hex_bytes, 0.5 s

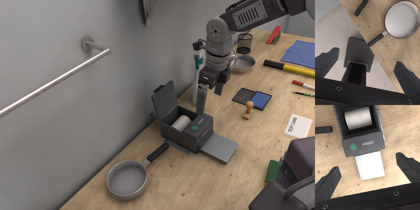R 115 520 625, -10 99 7, 63 1 78, 110. L 131 320 95, 0 100 0, -11 0 99, 110. Camera 740, -7 64 77, 99 11 0

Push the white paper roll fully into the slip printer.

7AE80B7E88017ED800004800800800800800800000
